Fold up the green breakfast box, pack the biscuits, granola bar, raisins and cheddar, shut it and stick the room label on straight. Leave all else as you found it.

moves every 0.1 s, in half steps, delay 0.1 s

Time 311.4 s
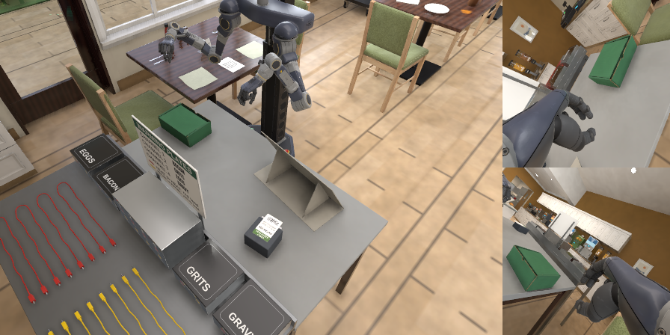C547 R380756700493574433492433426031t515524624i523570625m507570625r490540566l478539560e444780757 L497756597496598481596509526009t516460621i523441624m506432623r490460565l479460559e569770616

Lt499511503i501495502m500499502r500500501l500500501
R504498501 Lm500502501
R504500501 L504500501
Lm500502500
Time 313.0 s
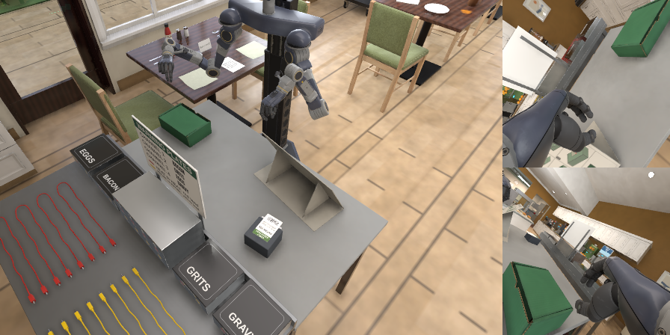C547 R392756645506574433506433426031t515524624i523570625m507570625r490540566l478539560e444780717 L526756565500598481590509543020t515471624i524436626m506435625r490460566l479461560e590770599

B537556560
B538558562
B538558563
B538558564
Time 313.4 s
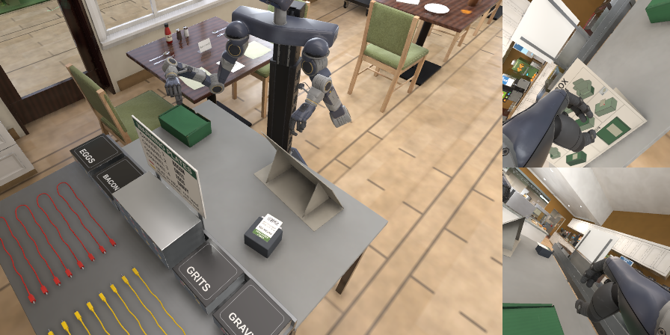C547 R413756593518574436519433428031t515524624i523570625m507570625r490540566l478539560e450780675 L560756539503598481580509559020t515471624i524436626m506435625r490460566l479461560e616770585

B538558563
B537556560
B535553557
B533549554
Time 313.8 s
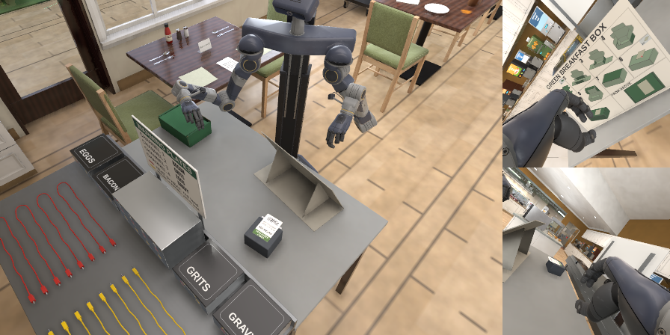C547 R445756545530574440532433433031t515524624i523570625m507570625r490540566l478539560e466780633 L598756520507598482568509573020t515471624i524436626m506435625r490460566l479461560e645770576

R501498506 B531545549
B527540544
B523534537
B519527531
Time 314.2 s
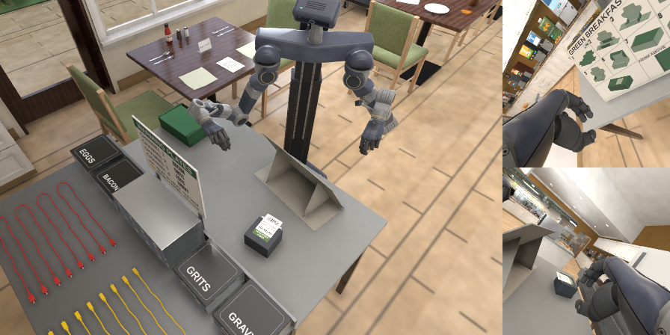C547 R475756513538574445542433438031t515524624i523570625m507570625r490540566l478539560e484780601 L630756511509598483557509582020t515471624i524436626m506435625r490460566l479461560e669770572

B515521523
B511514516
R496500502500500500500 B506507508
R496500502
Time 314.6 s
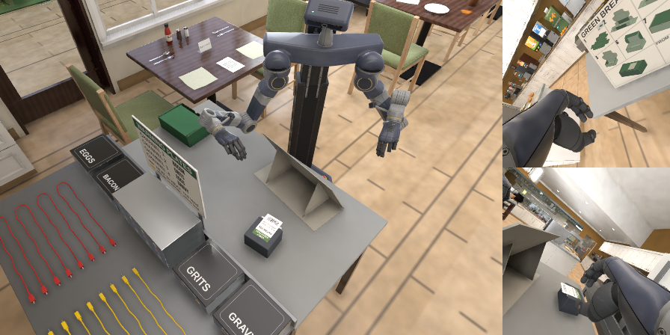C547 R489756501541574447546433441031t515524624i523570625m507570625r490540566l478539560e494780587 L645756508510598484551509585020t515471624i524436626m506435625r490460566l479461560e682770572

hold
hold
hold
hold
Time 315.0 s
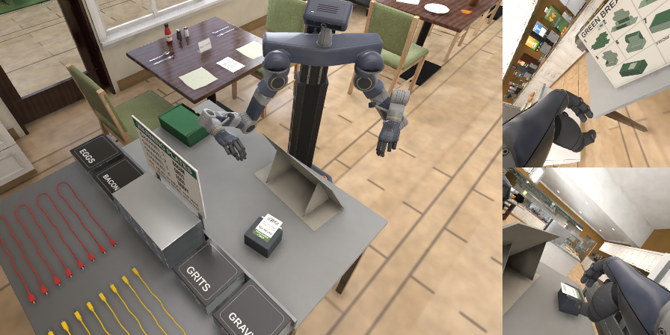C547 R488756501541574447546433441031t515524624i523570625m507570625r490540566l478539560e495780586 L644756508510598484551509585020t515471624i524436626m506435625r490460566l479461560e682770572

R512514479497500498500
R522532456492500494500
R535548436487500490500
R544558422483500489500
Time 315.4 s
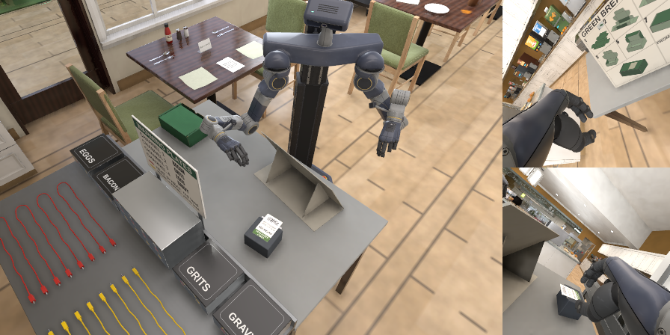C547 R492761494544571445544430444031t515524624i523570625m507570625r490540566l478539560e497781585 L644756508510598484551509585020t515471624i524436626m506435625r490460566l479461560e682770572

R547564415483500489500
R546564414484500488500
R544566415483500486500
R544566420482502488500
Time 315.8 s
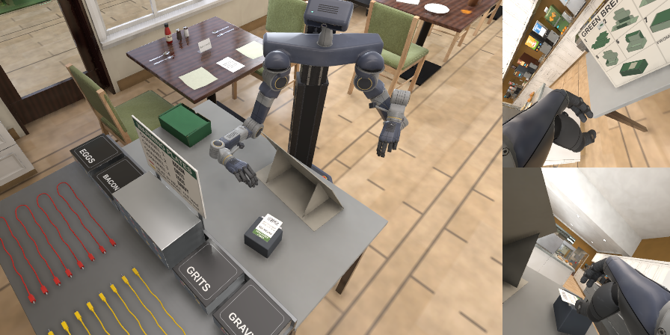C547 R504776473551558437536419454031t515524624i523570625m507570625r490540566l478539560e504783578 L644756508510598484551509585020t515471624i524436626m506435625r490460566l479461560e682770572

R538564433483502489500
R531560448485502490500
R523550465486502492500
R519538477491502493500e497494478
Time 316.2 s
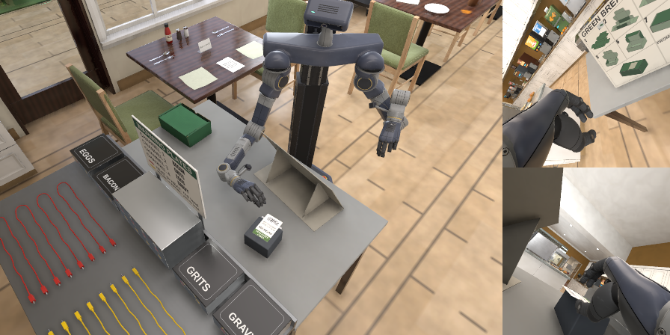C547 R510788461555548431530412463031t515524624i523570625m507570625r490540566l478539560e505783573 L644756508510598484551509585020t515471624i524436626m506435625r490460566l479461560e682770572

R510520490
R501504498498500499500
hold
hold
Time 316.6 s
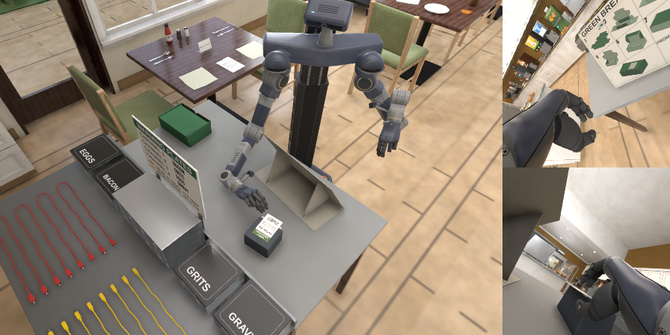C547 R512792459556544430527410466031t515524624i523570625m507570625r490540566l478539560e505782570 L644756508510598484551509585020t515471624i524436626m506435625r490460566l479461560e682770572

hold
R502500501
R506502492
R516504477
R523504467499502502500
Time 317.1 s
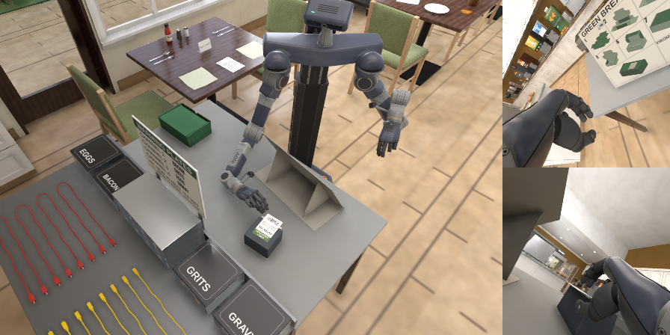C547 R514792456556544430527410465031t515524624i523570625m507570625r490540566l478539560e505781568 L644756508510598484551509585020t515471624i524436626m506435625r490460566l479461560e682770572

R524502470
R519500479t500504500i500492500m500495500
R513496487i500490500
R506496492t500504500i500495500m500495500
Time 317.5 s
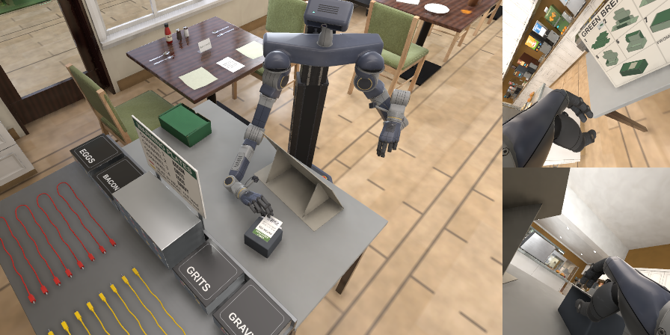C547 R518793451555544429528410466026t515526624i524566625m507568625r490540566l478539560e505780564 L644756508510598484551509585020t515471624i524436626m506435625r490460566l479461560e682770572

R501498498t500503500i500497500m500495500
Rt500503500m500495500
Rt500503500i500495500m500495500
Rt500504500i500495500m500495500
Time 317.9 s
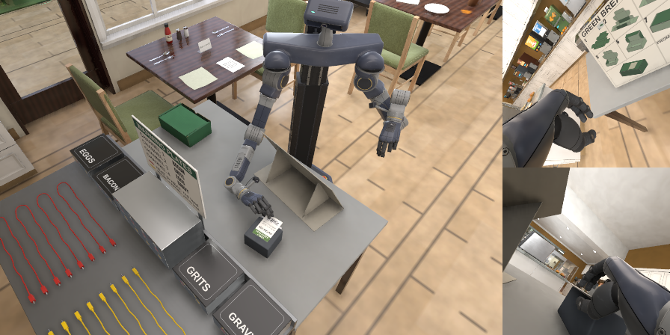C547 R518793450555544429528410466016t515530624i524561625m507561625r490540566l478539560e505780564 L644756508510598484551509585020t515471624i524436626m506435625r490460566l479461560e682770572

Rt500504500i500495500m500495500
Rt500504500i500495500m500495500
Rt500504500i500495500m500495500
Rt499504500i500497500m500497500
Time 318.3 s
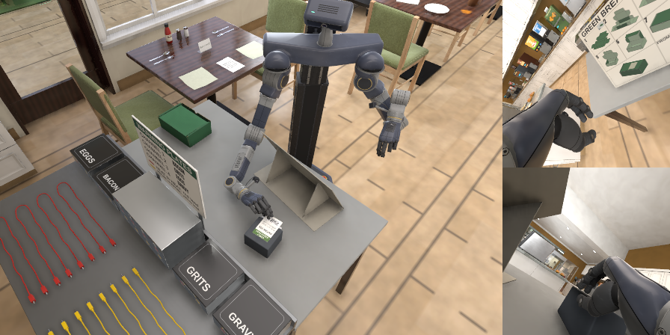C547 R518792450555544429527410466005t516535624i524555626m507555626r490540566l478539560e505780564 L644756508510598484551509585020t515471624i524436626m506435625r490460566l479461560e682770572

Rt499504500i500500499m500500499
Rt500504500
Rt500504500
Rt500504500
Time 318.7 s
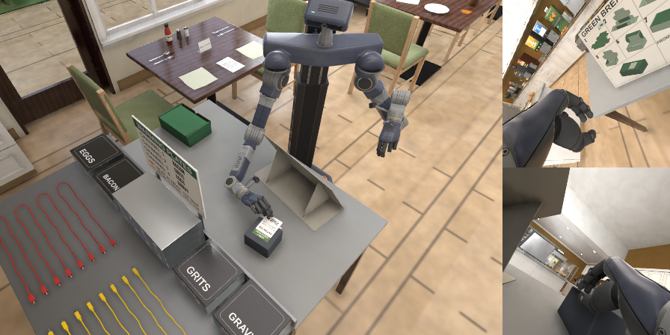C547 R518793450555544429528410466002t515539624i524555625m507556625r490540566l478539560e505780564 L644756508510598484551509585020t515471624i524436626m506435625r490460566l479461560e682770572

Rt501505498i499497499m499497499
Rt502517492i498490496m499490495r500500498l501500498
R500496503501500498500t504528485i496484493m499484491r500500497
R499490502507500495500t504530483i496483492m499482490r500500497l501500497
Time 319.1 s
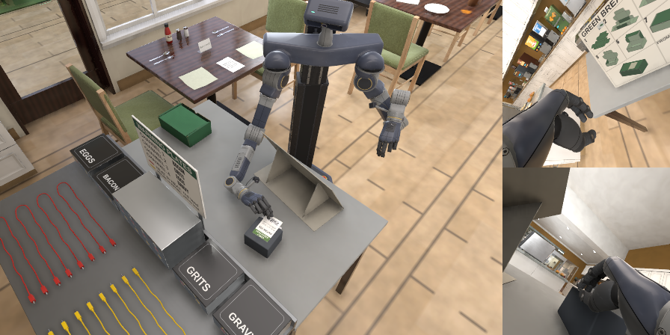C547 R518792450555544429527410466000t515543623i524554625m507555625r490540565l479539559e505780564 L644756508510598484551509585020t515471624i524436626m506435625r490460566l479461560e682770572

R496484502512500492500t504528484r500500497
R493474499516500487500t504528485r500500497l501500497
R491466498517500485500m500483490r500500497
R489458494514500488500r500500497l500500498
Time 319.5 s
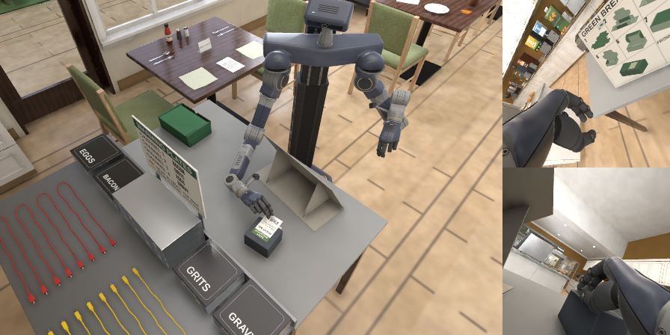C547 R518789450559546433521412457000t515544623i525553624m504554625r490540561l479539555e505780564 L644756508510598484551509585020t515471624i524436626m506435625r490460566l479461560e682770572

R487452490512500492500r500501497l500500498
R487446490504500498500
R490440490495500503500r500501498l500501498e481488492
R495434493488500508500e482488493
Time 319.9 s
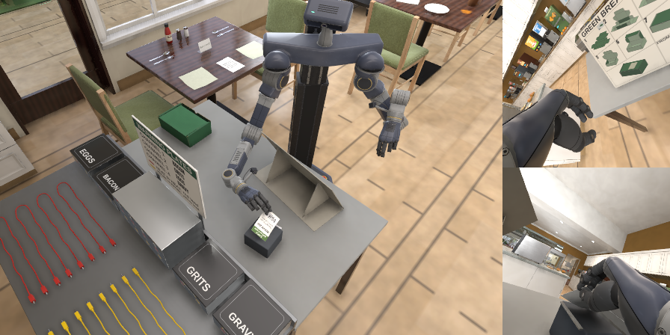C547 R516778447560548436518414452000t515544623i525552624m506554625r490540558l479539553e502778563 L644756508510598484551509585020t515471624i524436626m506435625r490460566l479461560e682770572

R498434499484500510500e489492494
R499456502489500507500r500501499l500501499
hold
hold
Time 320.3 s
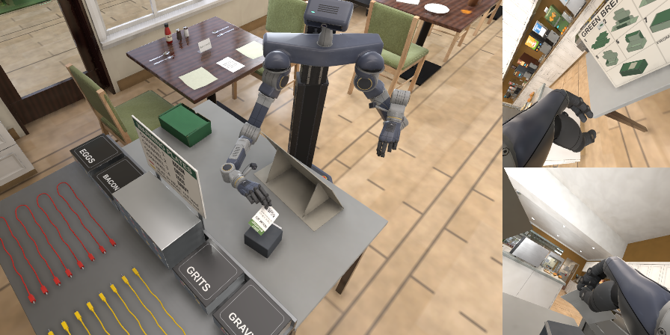C547 R515768446558546432523412459000t515544623i525552624m506554625r490541557l478541551e499777562 L644756508510598484551509585020t515471624i524436626m506435625r490460566l479461560e682770572

Rr499502499l500501500
hold
B498496496
B494490489
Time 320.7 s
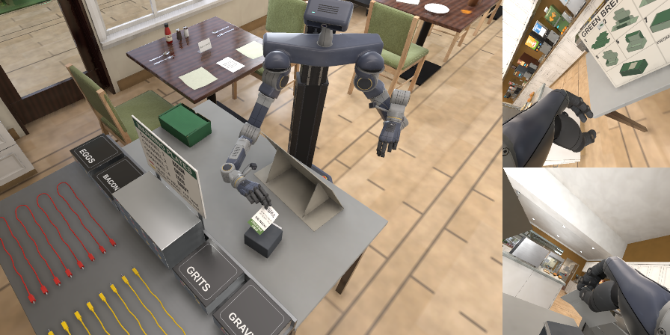C547 R515768446558546432523412459000t515544623i525552624m506554625r490543556l478542551e499777562 L644756508510598484551509585020t515471624i524436626m506435625r490460566l479461560e682770572

B488482481
B484475474
B480468467
R496498505t504528485i494484492 B476462461
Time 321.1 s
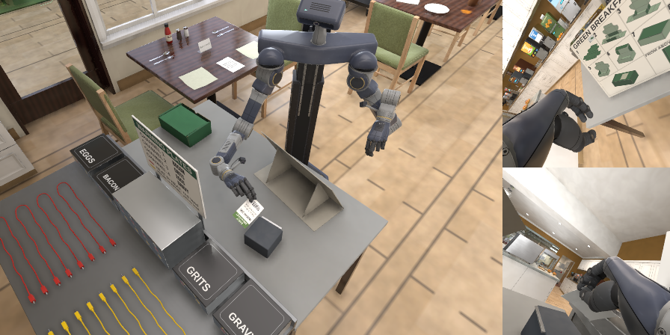C547 R496768457553546429520412458000t515544623i525552624m506554625r490543556l478542551e490777571 L629756510509598483557509582020t515471624i524436626m506435625r490460566l479461560e673770571

B471457455
B468453450
B466449446
B464446443
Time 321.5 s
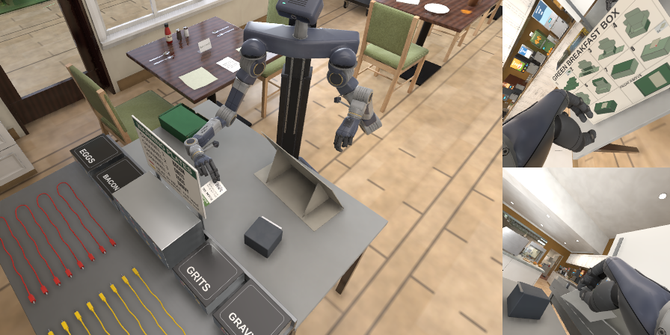C547 R452767489541546421513412455000t515544623i525553624m506554625r490543556l478542551e462777605 L591756520506598482569509572020t515471624i524436626m506435625r490460566l479461560e642770574

B462443440
B460442438
B460442438
B461443439
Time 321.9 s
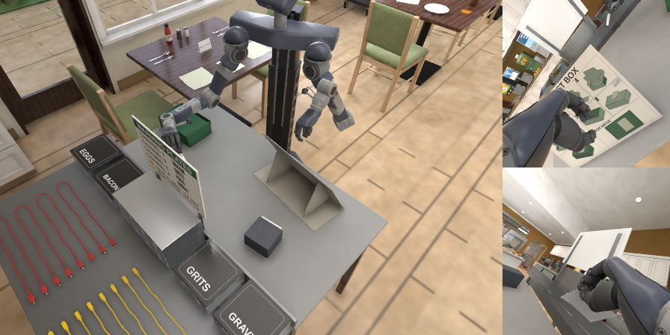C547 R412768528528546416505412454000t515544623i525553624m506554625r490543556l478542551e444777635 L555756536503598481580509559020t515471624i524436626m506435625r490460566l479461560e619770579

B462444441
B464446443
B466450447
B469454451
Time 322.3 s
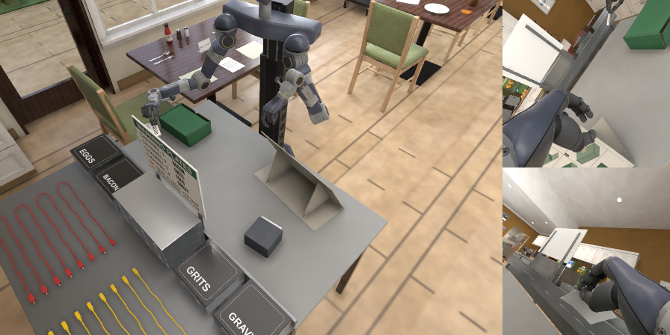C547 R377768577512546412497411454000t515544623i525553624m506554625r490543556l478542551e428777678 L519756560500598481589509544020t515471624i524436626m506435625r490460566l479461560e589770591

B473458456
B477464462
B481470468
B485477475
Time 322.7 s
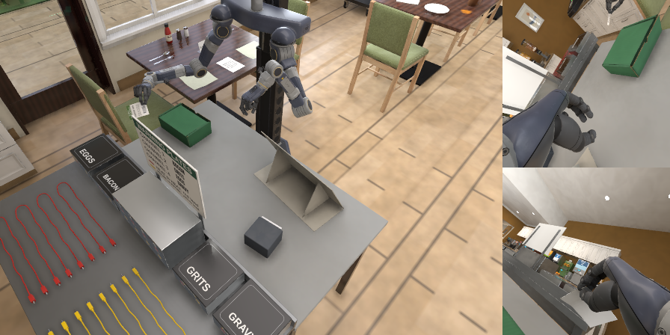C547 R358768616501546411491411455000t515544623i525553624m506554625r490543556l478542551e421777711 L497756580498598481594509533020t515471624i524436626m506435625r490460566l479461560e569770603

B489484483
Rt504527485i495483491m499483489 B494491491
hold
hold
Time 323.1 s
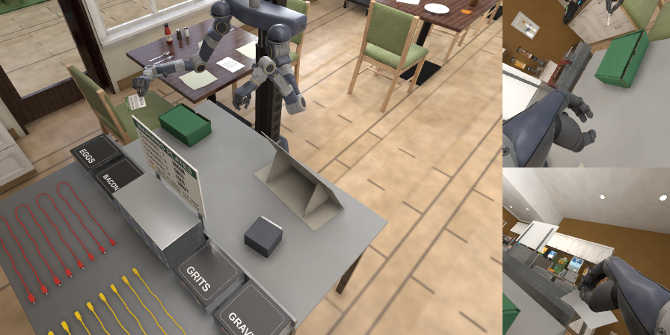C547 R353767630497546411489411455000t514544623i523553624m506554624r490543556l478542551e420777725 L490756588497598481596509528020t515471624i524436626m506435625r490460566l479461560e561770609

hold
hold
hold
hold
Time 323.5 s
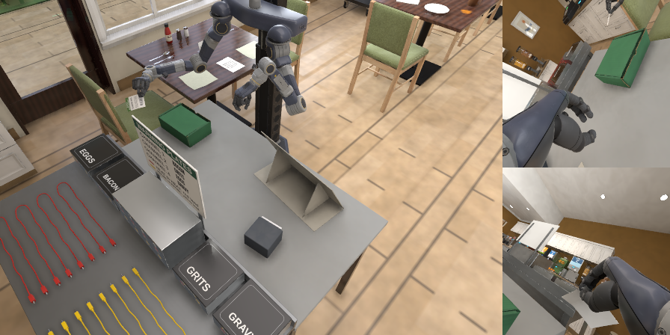C547 R353768629497546411489412455000t514544622i521553624m506553624r490543556l478542551e419777725 L490756587497598481595509528020t515471624i524436626m506435625r490460566l479461560e561770609

hold
hold
R529496495499490502500t504526487i498483492m498484491 L482504503502506501500t500497500i500504500m500504500
R560492489498480503500 L461508507502514501500t500495500i500506500m500505500
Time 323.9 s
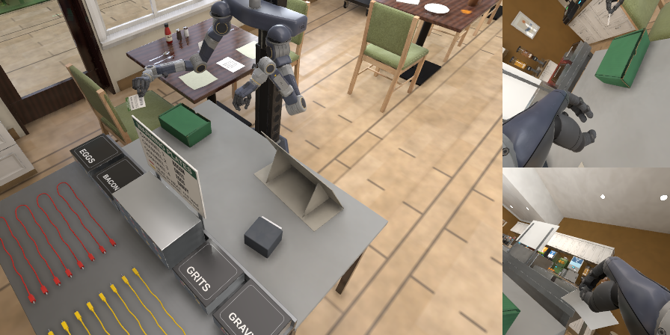C547 R355767629499545411491411455000t515544623i523553624m507553624r490543556l478542551e420777725 L488756588496598482596509527019t515471624i524436626m506436625r490460566l479461560e560770609

R585490483498472503500 L441510510504520501500i500506500m500505500
R601488478499466504500 L427512511506524502500t500496500i500507500m500505500
R610486478499462504500t502528485m496484490 L419514512506526502500t500496500i500507500m500505500
R614488478498460503500e504502498 L416514512506528502500t500496500i499507499m500505500
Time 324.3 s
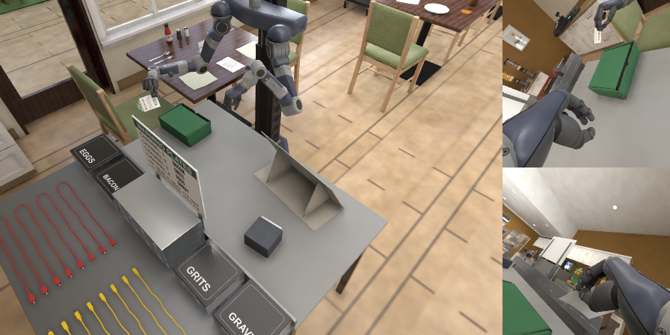C547 R374765625516545412502411455000t516543623i527550624m509554625r490543556l478542551e422779725 L475759590493599486599509513007t515466624i524444626m506442626r490460566l479461560e555769605

R614488478496460505500 L413512513505528504500t500496500m500506500
R610488478496462505500t504528485m498482489 L412512511505528504500t500496500m500505500
R600496480498466503500 L412514511505528504500t500496500i500501500
R584510485498472503500 L413514510506528505500t500495500
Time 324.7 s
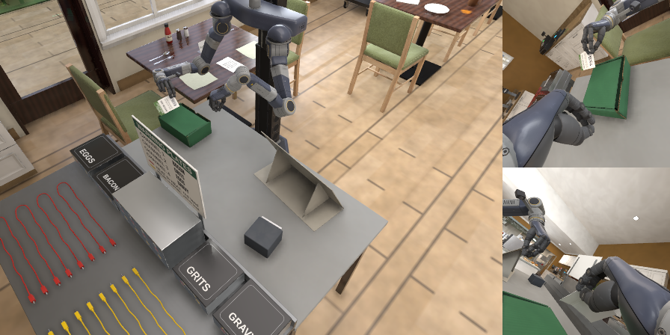C547 R399763620539544419518410460000t514543623i527550624m506554625r490543556l478542551e424779723 L456762592490599492599510492000t515461624i523449625m506449626r490460566l479461560e545766599

R553528494499482502500 L412514511506528505500t501492498i499504499m500504498r500500499l500500499e446476478
R524540501499490502500t506528485i492485492 L412512511506528505500t502480491i497510496m499510494r500500497l500500498
R507542508 L413514513505528504500t504472486i496514494m498514492l501500497
R503540510 L413514513506528502500t504468483i496516492m498515491r500500497
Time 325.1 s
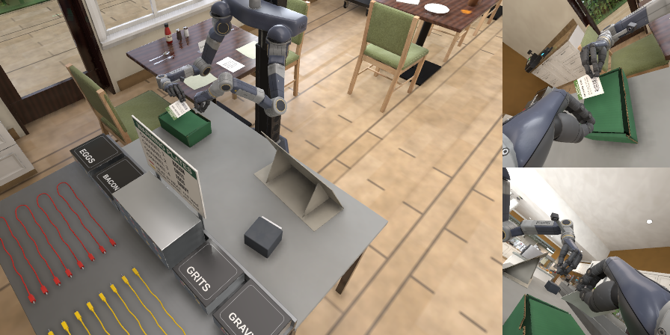C547 R409770619548544424524410463000t514543623i524551624m506554625r490543556l478542551e426780721 L436765594487599499595513472000t515456624i523450625m506451625r490460564l478460558e532761594

R501540511e505502507 L419512509505526504500t505469482i496518491m498515490r500500497l501499498
R501538511 L427512508505524504500t504470483i497518491m497514491r500500497l500500498
R501534511 L437510509505522504500t505469482m498514491r500500497l500500498
R503532510 L448506507505518504500t505470483r500500497l500500498
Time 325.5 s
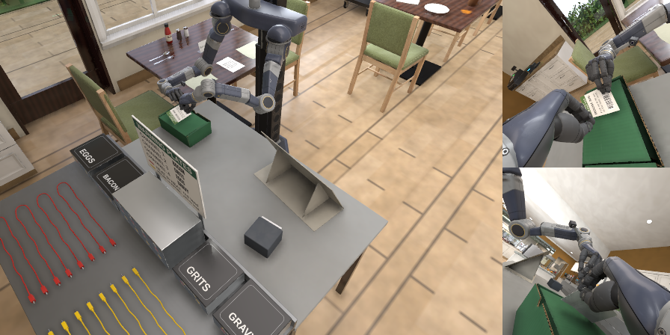C547 R409779621548544424524410463000t514543623i522552624m506554625r490543556l478542551e428782723 L417769597486599507587515453000t515454623i522450625m506452624r490460560l479460555e514753593

R502526507 L459504506503512502500i496518491r500499497l500499498
R502518504 L469504504502510501500t504474486i497516492m499512493l500499498
L483502502l500499498
R502500501 Lm499512493r499499499
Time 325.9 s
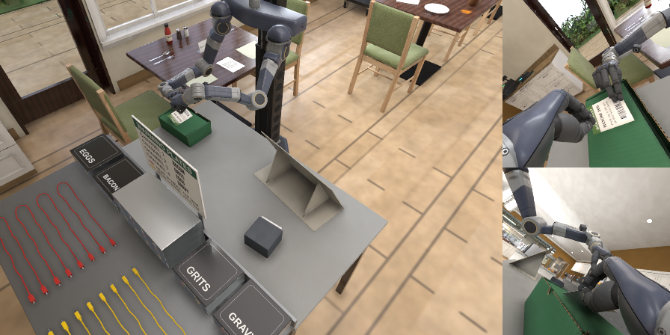C547 R409784622548544424523410463000t514543623i522552624m506554625r490543556l478542551e429782722 L410770598486599510583517446000t515454623i524451625m505453624r490459557l478459552e508750594

Lt504471483i495516492m500513491r499498499
Rt507527486i497484492m499483489 Lt504472484m500512492
L499504504498500499500
L481530523488500486500t504472483m499512492r500499499
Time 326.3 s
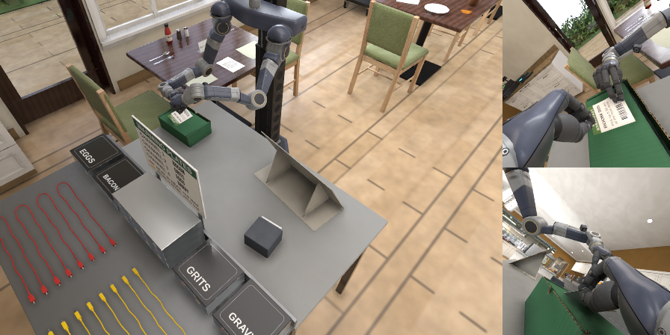C547 R409784622548544424524410463000t514543623i522552624m505553624r490543556l478542551e429782722 L410770598486599510583517447000t515453622i523450625m505454623r490458556l478459551e507750594

L465556544480500474500i495518491
L468564544485500480500
L482560529e482508516
L497548513i494517492
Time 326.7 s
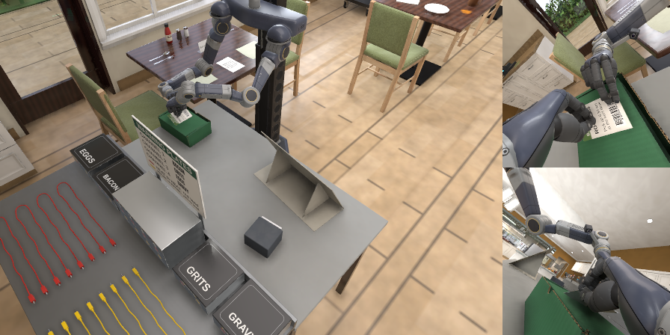C547 R408784622548544424523410463000t514543623i522552624m505553624r490543556l478542551e429782722 L404783605500600500584500446000t516452622i525450625m506454623r490457556l478459551e499748598

L503534502500500500500t503473484
L503526500
Rt504521490i498487494m500487492 L502522501
R502496501t501508497i499495498m500496498 L503522502t503474485m498512493
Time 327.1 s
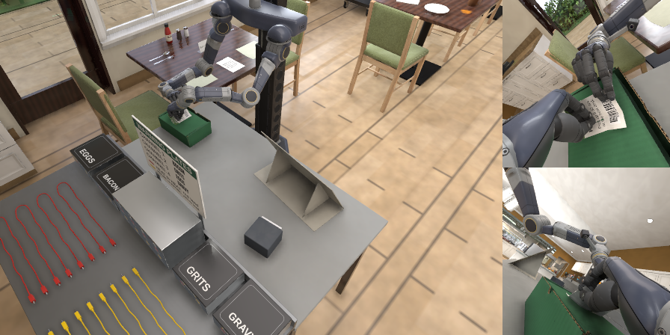C547 R409784622548544424524410463000t514543623i522553625m505552624r490543556l478542551e429782722 L404788605499600500584501446000t516453622i524450625m506454623r490457556l478459551e499750599

R502490501t500499500i500500499m500502501 Lt502479489i496514494m499510495
R499488502t500498500i500502500m500503501 L503522500t502483492i496511495m499507496r500500501
R496488505t501498499i500503500m500505500 Lt501488495i498509496m500504498r500501502l501500501
R494492511t502499499i500505500m500505500 Lt501493498i500506498m500501500r500501503l501501502
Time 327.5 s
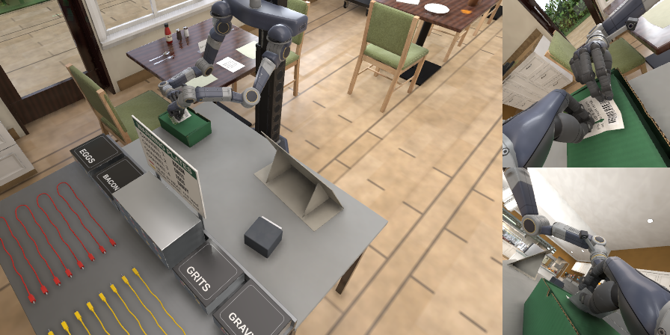C547 R409782622548544424524410463001t512538624i522554624m505554624r490543556l478542551e429782722 L404788606499600501584501445000t515454623i522450625m505456623r490457556l478459551e499750599

R490494515t503495500i501507501m500507501r500499502l500500502 Lt500497500i500504499m500499501r500501503l501501503
R488494521t504495500i501507501m501506501r500498506l501498505 Lt500497499i499502499m500497501r500501503l500501503
R486492527t505496500m501505501r500499504l500499503 Lt500498499i500501499r500501503l500501503
R482490532t506500499i501502500r501497504l501498505 Lr500501503
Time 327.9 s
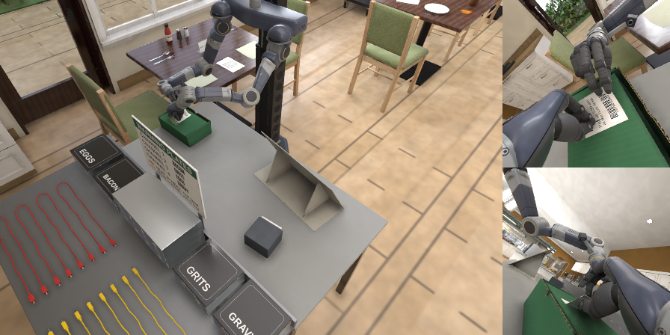C547 R407782625548544424524410463019t511527625i523562625m506562625r490541560l478541554e429782723 L404788605499600501584501446000t516455623i524450625m506453624r490459560l479460555e499750599

R480488535t507503499i501501500r501498504 Lt500494498i499504498m500501499
R476482543t508504499 Lt500492498i498505498m500502499r500499500
R475478544t508506499r500500502l500500502 Lt500492497r500500499
R484484533t508507499r499500502e492496517 L507522495t500495498i498504498m500501499r500500499
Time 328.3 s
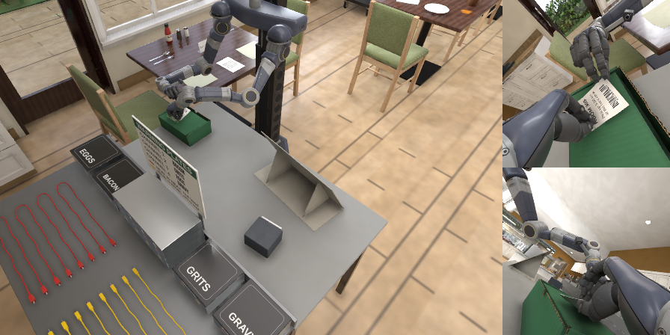C547 R403779632548544424524410463023t513525625i524563625m506563625r491539564l479539558e428782725 L403788606499600501584502445000t516454623i524450625m506453624r490459562l479461556e499750599

Rt507508499 Li498504498
Rr500501501 Lt500493497i498505498m500501499
Rt505507499 Lt501489496i498506497m500503498l500499499
Lt501487495i497507497m500504498r500500499
